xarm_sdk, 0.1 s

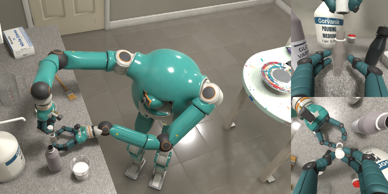R 530 -365 164, 0 -1 -100, 100 -2 0, 13, tips 0 -17 145, 12 16 147, -12 11 146. L 524 -354 55, 59 -79 -15, -80 -60 1, 40, tips 0 29 145, 12 -28 147, -12 -28 147. Camera 1098 207 1246, -64 -18 -75, -38 92 10
right.set_servo_cartesian([529.5, -364.8, 164.3, -179.9, 0.3, 88.6])
right.set_gripper_position(88)
right.move_thumb(0.0, -16.7, 145.0)
right.move_index(11.5, 16.2, 146.7)
right.move_middle(-11.5, 10.6, 146.2)
left.set_servo_cartesian([523.6, -353.9, 55.0, 174.9, -81.4, -48.0])
left.set_gripper_position(270)
left.move_thumb(0.0, 29.1, 145.4)
left.move_index(11.5, -28.2, 146.7)
left.move_middle(-11.5, -27.9, 146.6)

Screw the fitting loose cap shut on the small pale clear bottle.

right.set_servo_cartesian([529.5, -364.5, 164.3, -179.9, 0.3, 88.6])
right.set_gripper_position(0)
right.move_thumb(0.0, -7.1, 142.1)
right.move_index(11.5, 6.4, 143.5)
right.move_middle(-11.5, 4.2, 143.8)
left.set_servo_cartesian([524.9, -355.1, 54.9, 175.0, -81.3, -47.9])
left.set_gripper_position(277)
left.move_thumb(0.0, 29.7, 145.5)
left.move_index(11.5, -28.7, 146.8)
left.move_middle(-11.5, -28.4, 146.7)
